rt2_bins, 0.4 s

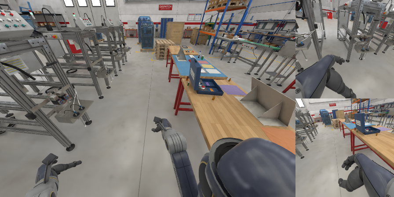R 426 -236 200, 58 33 -75, 50 -86 0, 34, tips 15 23 124, 24 72 125, 6 72 125, -10 40 66, -21 39 59. L 430 227 202, 58 -34 -74, -51 -86 0, 96, tips 15 12 123, 23 -106 124, 6 -106 125, -10 -40 66, -22 -40 60. Base. Head -25 38. Camera 111 -35 710, 71 -33 -62, -42 -91 0

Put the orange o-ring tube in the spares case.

0 128 128 128 128 128 128 164 128 128 128 128 128 128 128 128 128 128 128 128 128 128 128 128 128 128 128 129 128 0 128 128 128 128 128 128 128 128 128 128 128 128 128 128 128 221 132 86 128 128
